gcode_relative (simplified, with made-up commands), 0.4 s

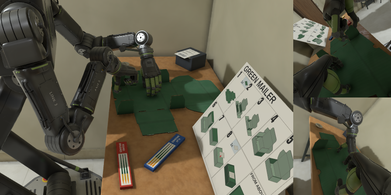R 343 -2 878, 10 7 -99, 79 60 12, 30, tips 16 16 107, 16 78 108, 6 43 74, -10 40 66, -22 39 60. L 450 73 817, 1 0 -100, -5 100 0, 61, tips 15 -9 124, 21 -83 125, 4 -87 125, -12 -85 122, -28 -87 109. Base. Camera 188 -946 1422, 21 83 -52, 97 -24 2

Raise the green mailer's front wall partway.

T1 G91 G1 X-28.3 Y-3.3 Z-45.7 A0.1 B0.1 C-8.1 S30.1
T2 G91 G1 X-0.4 Y-0.2 Z0.2 A0.0 B0.0 C0.0 S60.8
T2 M100 (index) 1.2 -0.1 0.7
T2 M100 (middle) -0.2 1.6 0.2
